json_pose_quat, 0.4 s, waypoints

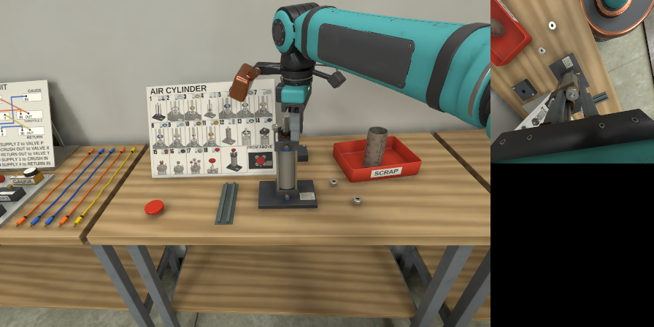R 551 120 221, 0 0 -100, -87 49 0, 28. Base. Camera -18 317 539, 83 -10 -56, -17 -98 -9
{"arm": {"position": [0.551, 0.120, 0.221], "rotation": [0.000, 0.504, -0.864, 0.001], "gripper": 0.028}, "base": [0.000, 0.000, 0.000]}

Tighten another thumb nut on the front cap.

{"arm": {"rotation": [0.001, 0.559, -0.829, 0.000], "gripper": 0.000}}
